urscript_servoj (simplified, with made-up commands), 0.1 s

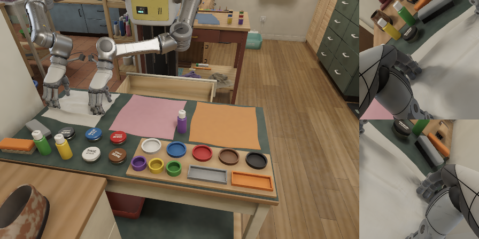R joints 78 53 -88 75 -118 48 -127, 762 -244 815, 1 -7 -100, 100 -1 1, 82, tips 10 0 133, 25 98 135, 7 97 135, -11 92 132. L joints 67 14 -66 69 31 -72 63, 775 -55 816, 2 7 -100, -99 12 -1, 78, tips 11 -4 134, 25 -101 136, 6 -95 135, -12 -94 132. Torso joints 650. Base. Camera 1505 383 1376, -77 -12 -63, -15 99 0
right: servoj([1.3675, 0.9223, -1.5274, 1.3013, -2.0635, 0.8364, -2.2079])
right: rq_move(54)
right: set_thumb([0.010, 0.000, 0.133])
right: set_index([0.025, 0.098, 0.135])
right: set_middle([0.007, 0.097, 0.135])
right: set_ring([-0.011, 0.092, 0.132])
left: servoj([1.1734, 0.2383, -1.1449, 1.2084, 0.5386, -1.2619, 1.0956])
left: rq_move(64)
left: set_thumb([0.011, -0.004, 0.134])
left: set_index([0.025, -0.101, 0.136])
left: set_middle([0.006, -0.095, 0.135])
left: set_ring([-0.012, -0.094, 0.132])
set_torso([0.650])
set_base([0.000, 0.000, 0.0000])

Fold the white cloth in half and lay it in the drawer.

right: servoj([1.3731, 0.9260, -1.5257, 1.3033, -2.0573, 0.8407, -2.2129])
right: rq_move(63)
right: set_thumb([0.010, 0.003, 0.134])
right: set_index([0.024, 0.096, 0.136])
right: set_middle([0.007, 0.096, 0.135])
left: servoj([1.1775, 0.2397, -1.1405, 1.2131, 0.5404, -1.2720, 1.0977])
left: rq_move(67)
left: set_thumb([0.011, -0.005, 0.134])
left: set_index([0.025, -0.100, 0.136])
set_base([0.000, 0.000, 0.0001])
